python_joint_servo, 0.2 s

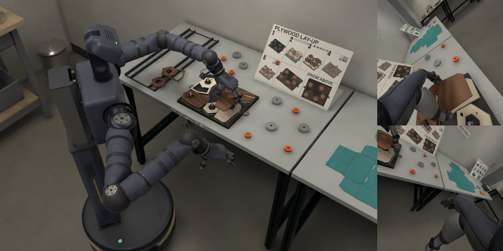R joints 82 107 -68 131 -95 66 -153, 381 -420 154, 0 0 -100, 100 0 0, 96, tips 15 -12 123, 21 106 124, 4 106 125, -13 107 122, -28 104 102. L joints 86 23 -82 88 74 -60 19, 592 -26 94, 0 -1 -100, -67 74 -1, 78, tips 15 0 125, 24 -91 126, 6 -95 125, -10 -43 56, -22 -42 51. Torso joints 626. Base. Camera 39 -1302 1351, 18 67 -72, 95 -31 -4
right.servo_j([1.430, 1.870, -1.180, 2.283, -1.653, 1.153, -2.666])
right.gripper.move(0.096)
right.move_thumb(0.015, -0.012, 0.123)
right.move_index(0.021, 0.106, 0.124)
right.move_middle(0.004, 0.106, 0.125)
right.move_ring(-0.013, 0.107, 0.122)
right.move_little(-0.028, 0.104, 0.102)
left.servo_j([1.496, 0.393, -1.429, 1.529, 1.298, -1.056, 0.333])
left.gripper.move(0.078)
left.move_thumb(0.015, 0.000, 0.125)
left.move_index(0.024, -0.091, 0.126)
left.move_middle(0.006, -0.095, 0.125)
left.move_ring(-0.010, -0.043, 0.056)
left.move_little(-0.022, -0.042, 0.051)
torso.move(0.626)
base.move(0.000, 0.000, 0.000)

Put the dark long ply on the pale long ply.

right.servo_j([1.431, 1.867, -1.175, 2.284, -1.653, 1.159, -2.663])
left.servo_j([1.473, 0.371, -1.436, 1.520, 1.278, -1.032, 0.324])
left.gripper.move(0.063)
left.move_thumb(0.016, -0.030, 0.123)
left.move_index(0.023, -0.076, 0.126)
left.move_middle(0.006, -0.079, 0.124)
left.move_little(-0.021, -0.042, 0.051)
